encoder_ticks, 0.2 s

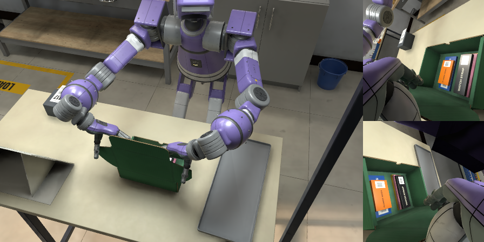R joints 99 26 -34 57 90 -101 -106, 625 -156 989, 38 24 -90, -55 84 -1, 96, tips 15 -12 123, 21 105 124, 4 105 125, -12 106 122. L joints 108 22 -58 51 106 -89 -107, 632 70 985, 34 -27 -90, 60 80 -1, 96, tips 15 12 123, 21 -104 125, 4 -106 125, -12 -107 121. Torso joints 390. Base. Camera 1225 286 1916, -64 -20 -74, -28 96 -2
3171,2348,1657,2701,3073,900,837,96,15,-12,123,21,105,124,4,105,125,-12,106,122,3278,2295,1387,2630,3258,1033,827,96,15,12,123,21,-104,125,4,-106,125,-12,-107,121,390,0,0,2048

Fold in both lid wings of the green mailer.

3155,2369,1652,2757,3078,936,898,94,15,-5,125,21,101,125,4,102,125,-12,103,122,3282,2328,1355,2694,3277,1086,891,96,15,10,123,21,-103,125,4,-103,125,-12,-104,121,388,0,0,2048
